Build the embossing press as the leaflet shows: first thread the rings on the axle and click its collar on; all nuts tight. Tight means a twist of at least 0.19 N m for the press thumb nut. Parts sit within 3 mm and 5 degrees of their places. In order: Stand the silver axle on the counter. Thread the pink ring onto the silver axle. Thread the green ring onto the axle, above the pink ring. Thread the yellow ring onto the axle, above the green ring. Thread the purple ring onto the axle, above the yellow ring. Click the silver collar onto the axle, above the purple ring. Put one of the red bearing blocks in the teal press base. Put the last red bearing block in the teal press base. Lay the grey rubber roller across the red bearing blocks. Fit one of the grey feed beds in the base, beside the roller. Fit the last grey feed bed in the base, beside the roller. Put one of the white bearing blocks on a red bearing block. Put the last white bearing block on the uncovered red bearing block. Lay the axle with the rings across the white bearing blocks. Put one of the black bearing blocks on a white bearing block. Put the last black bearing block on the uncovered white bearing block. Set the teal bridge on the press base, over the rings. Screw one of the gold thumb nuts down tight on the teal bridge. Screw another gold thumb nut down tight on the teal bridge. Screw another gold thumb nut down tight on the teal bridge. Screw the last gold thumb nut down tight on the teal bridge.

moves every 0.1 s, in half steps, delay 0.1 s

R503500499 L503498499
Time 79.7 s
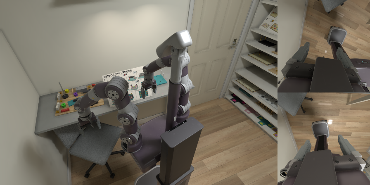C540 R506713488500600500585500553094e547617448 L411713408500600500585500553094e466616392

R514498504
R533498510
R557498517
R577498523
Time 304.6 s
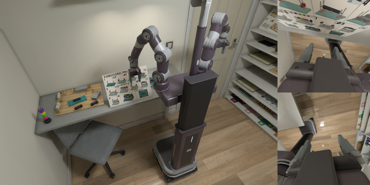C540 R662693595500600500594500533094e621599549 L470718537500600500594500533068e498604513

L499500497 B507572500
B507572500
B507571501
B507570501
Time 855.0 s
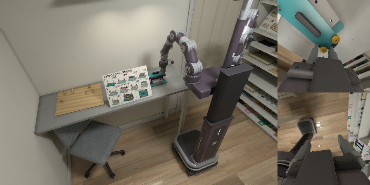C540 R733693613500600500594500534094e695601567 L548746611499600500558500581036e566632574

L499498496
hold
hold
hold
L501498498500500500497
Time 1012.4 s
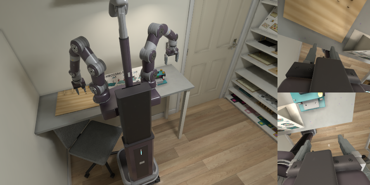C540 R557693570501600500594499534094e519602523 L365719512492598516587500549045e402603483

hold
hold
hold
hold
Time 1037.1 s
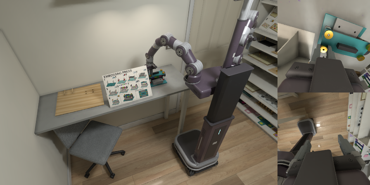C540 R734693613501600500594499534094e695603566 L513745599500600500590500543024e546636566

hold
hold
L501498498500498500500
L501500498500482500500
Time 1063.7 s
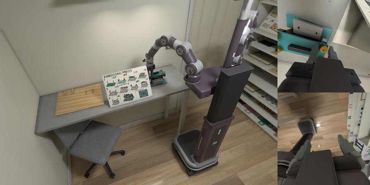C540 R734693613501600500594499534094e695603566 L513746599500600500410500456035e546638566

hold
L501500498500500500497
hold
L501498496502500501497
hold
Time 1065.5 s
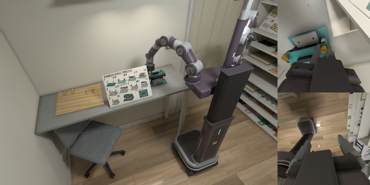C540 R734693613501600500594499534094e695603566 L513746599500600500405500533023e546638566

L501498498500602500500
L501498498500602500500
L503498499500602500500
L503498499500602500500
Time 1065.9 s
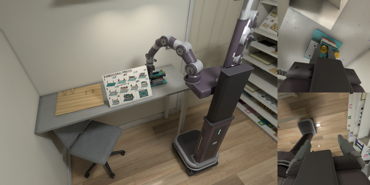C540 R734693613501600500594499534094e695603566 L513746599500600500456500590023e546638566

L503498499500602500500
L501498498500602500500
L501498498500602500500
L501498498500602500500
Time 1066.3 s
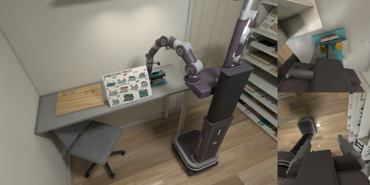C540 R734693613501600500594499534094e695603566 L513746599500600500532500595023e546638565

L501498498500604500500
L501498498500596500500
L503498499500574500500
L503498499500548500500
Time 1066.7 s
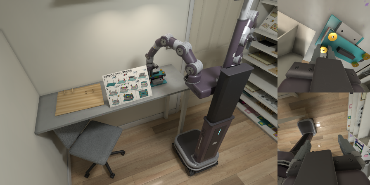C540 R734693613501600500594499534094e695603566 L513746599500600500585500552023e546638565

L503498499500524500500
hold
hold
L503498499500498500512
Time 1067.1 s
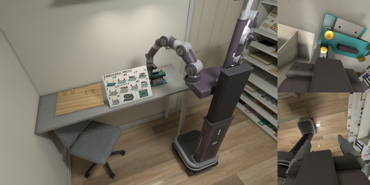C540 R734693613501600500594499534094e695603566 L513746599500600500590500543023e546638565

hold
hold
L501498498500482500500
L499498497500460500500
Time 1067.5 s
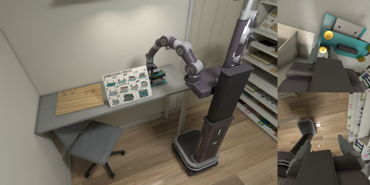C540 R734693613501600500594500534094e695603566 L513746599500600500588500548035e546638566

L499498496500434500500
L501500496500410500500
L501498498500400500500
L501498498500398500500
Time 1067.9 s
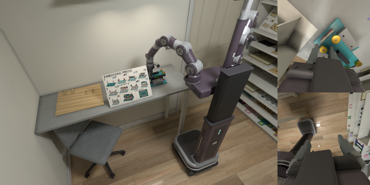C540 R734693613501600500594499534094e695603566 L513746599500600500543500590035e546638566

Re500502500 L501498498500398500500e495494503
L501498496502398501500
L501498496502398501500
L501498498500398500500
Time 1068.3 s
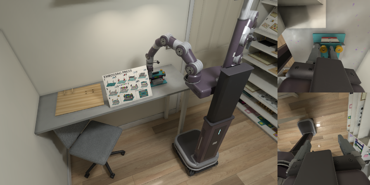C540 R734693613501600500594499534094e695603566 L513746599500600500466500594035e545637566

L501498498500398500500
L501498498500398500500
L501498498500396500500
L501498498502398501500
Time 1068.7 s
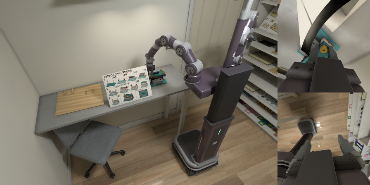C540 R734693613501600500594499534094e695603566 L513746599500600500409500542035e545637566

L503498499502398501500
L501498498500398500500
L501498498500416500500
L501498498500438500500
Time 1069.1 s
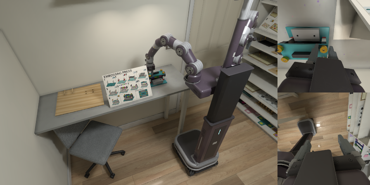C540 R734693613501600500594499534094e695603566 L513746599500600500404500471035e545637566

L501498498500464500500
hold
hold
L501498496500500500497
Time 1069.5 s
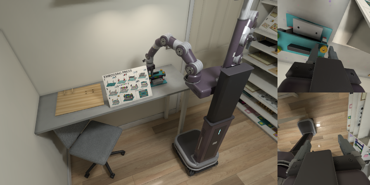C540 R734693613501600500594499534094e695603566 L513746599500600500410500456035e545637566

hold
L501500498
L500500500500502500497
L501498498
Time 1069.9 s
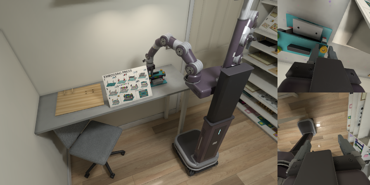C540 R734693613501600500594499534094e695603566 L513747599500600500410500456029e545637566

L501498498500500500497
hold
L501498498502500501497
hold
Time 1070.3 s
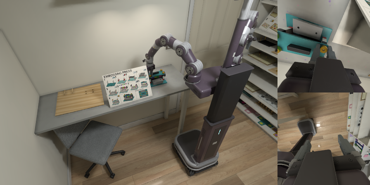C540 R734693613501600500594499534094e695603566 L513747599500600500410500456024e545637566

L501498496500500500497
hold
L503498497500500500497
L503498497500502500497
L501498496500518500497
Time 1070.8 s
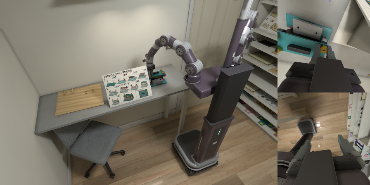C540 R734693613501600500594499534094e695603566 L513747599500600501410500456023e545637566

L501498496500540500497
L501498498500566500500
L501498498500590500497
L501498498500600500500
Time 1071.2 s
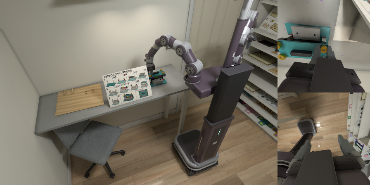C540 R734693613501600500594500534094e695603566 L513747599500600501400500494023e545637566

L501498498500602500500
L501498498500604500500
L501498498500602500500
L501498498499602502500
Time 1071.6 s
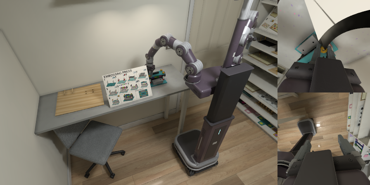C540 R734693613501600500594499534094e695603566 L513747599500600500425500566023e545637566

L501498498499602502500
L501498498500602500500
L501498498500602500497
L501498498500602500500
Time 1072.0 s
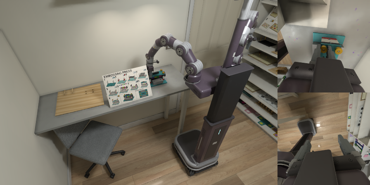C540 R734693613501600500594499534094e695603566 L513747599500600500494500600023e546637566

L501498498500604500500
L501498498500602500500
L501498498500600500500
L501498498500584500500
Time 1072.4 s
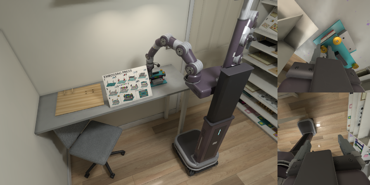C540 R734693613501600500594499534094e695603566 L513747599500600500566500575023e545637566

L501498498500564500500
L501498498500536500500
L501498498500512500500
hold
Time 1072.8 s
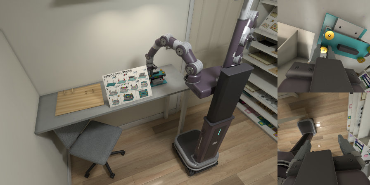C540 R734693613501600500594499534094e695603566 L513747599500600500590500543023e545637566

hold
L503498499500500500512
hold
hold
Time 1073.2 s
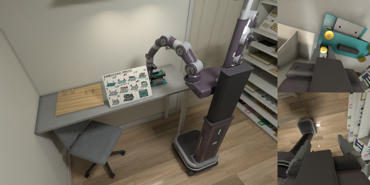C540 R734693613501600500594499534094e695603566 L513747599500600500590500543035e546637566

L501498498
L501498498500492500500
L501498498500472500500
L501498498500446500500
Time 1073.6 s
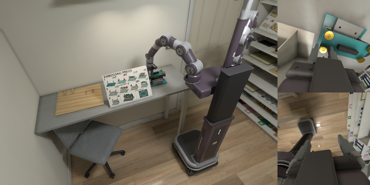C540 R734693613501600500594499534094e695603566 L513747599500600500586500552035e546638566

L501498498500422500500
L501498496500404500500
L501498496500398500500
L501498498502398501500
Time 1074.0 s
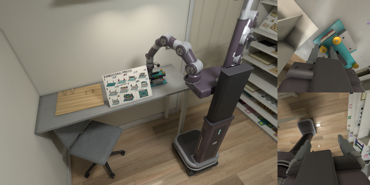C540 R734693613501600500594499534094e695603566 L513747599500600500534500594035e546637566

L501498498502398501500
L501498498500398500500
L501498498500398500500
L501498498500398500500
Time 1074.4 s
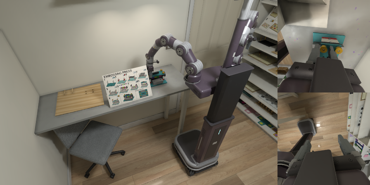C540 R734693613501600500594499534094e695603566 L513746599500600500457500590035e546637566

L501498498500398500500
L501498498500398500500
L501496496502398501500
L501496496502398501500
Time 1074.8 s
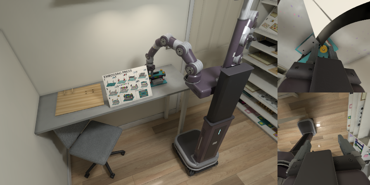C540 R734693613501600500594499534094e695603566 L513746599500600500406500534035e546637566

L501498498500398500500
L501500498500406500500
L501500498500426500500
L501498498500450500500
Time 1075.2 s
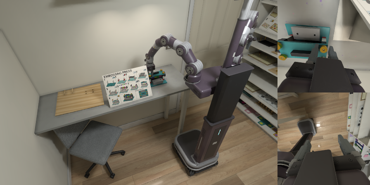C540 R734693613501600500594499534094e695603566 L513746599500600500406500466035e546637566

L501498498500476500500
hold
hold
L501498498500502500496
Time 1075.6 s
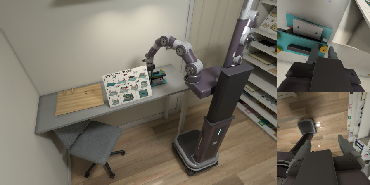C540 R734693613501600500594499534094e695603566 L513746599500600500410500456035e546637566

hold
L501498498500500500496
hold
L501498498500500500496
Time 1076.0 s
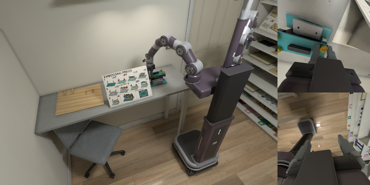C540 R734693613501600500594499534094e695603566 L513746599500600500410500457027e546637566

hold
L503498499502500501496
hold
L503498499500502500496
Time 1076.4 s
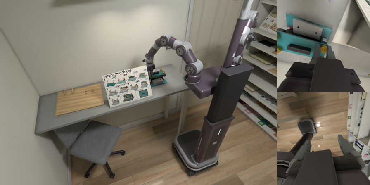C540 R734693613501600500594499534094e695603566 L513746599500600501410500456023e546637566

L503498499500510500500
L501498498500520500500
L501498496500532500500
L503498497500544500506
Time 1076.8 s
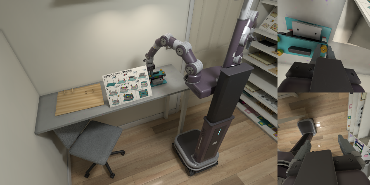C540 R734693613501600500594499534094e695603566 L513746599500600500404500471023e546637566

L503498499500550500500
L501498498500552500500
L501498498500552500500
L501498496500550500500
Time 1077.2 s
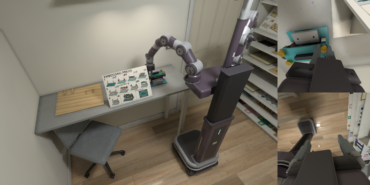C540 R734693613501600500594499534094e695603566 L513746599500600500400500510023e546637566

L501498496500550500500
L501498496500550500500
L501498498500550500500
L501498498500552500500
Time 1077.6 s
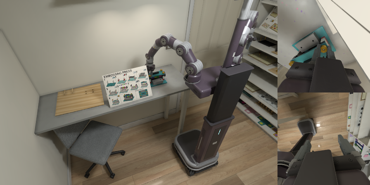C540 R734693613501600500594499534094e695603566 L513746599500600500411500546023e546637566

L501498498500552500500
L501498498500550500500
L501498498500550500500
L501498498500550500500
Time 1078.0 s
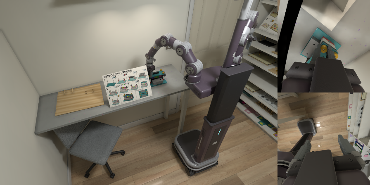C540 R734693613501600500594499534094e695603566 L513746599500600500436500577023e546637566

L501498498500550500500
L501498498500550500500
L501498498500552500500
L501498498500552500500
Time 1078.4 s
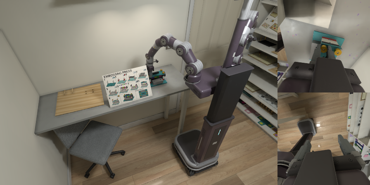C540 R734693613501600500594499534094e695603566 L513746599500600500471500596023e546637566

L501498498500550500500
L501496498500550500500
L501496498500550500500
L501496498500550500500
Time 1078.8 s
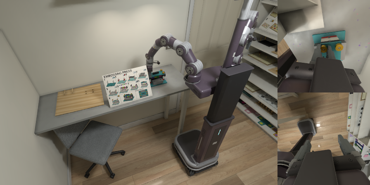C540 R734693613501600500594499534094e695603566 L513746599500600500509500600023e546637566

L501496498500552500500
L501498498500552500500
L501496498500550500500
L501496498500550500500
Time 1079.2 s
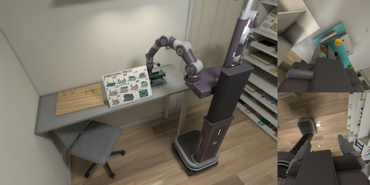C540 R734693613501600500594499534094e695603566 L513746599500600500547500588023e546638566

L501496498502550501500
L500496500502550501500
L500496500500552500500
L500496500500550500500
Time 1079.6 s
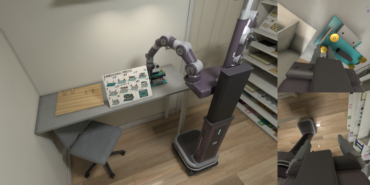C540 R734693613501600500594499534094e695603566 L513746599500600500577500564023e546638566

L500496500500542500500
L500496500502532501500
L500496500502518501500
hold
